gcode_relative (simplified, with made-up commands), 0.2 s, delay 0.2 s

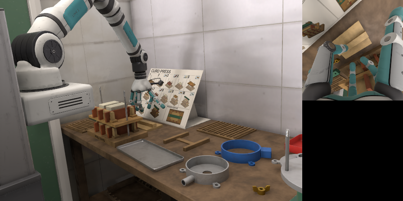R 607 199 103, 0 -1 -100, -100 6 0, 46, tips 0 -32 146, 110 -36 131, 18 25 146, -18 25 146, -112 -36 130. Base. Camera -241 -822 423, 65 73 -21, 73 -67 -9

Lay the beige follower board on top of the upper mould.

G91 G1 X1.2 Y-0.4 Z-15.6 A0.0 B0.0 C0.0 S48.0
M100 (index) -1.3 1.0 1.9
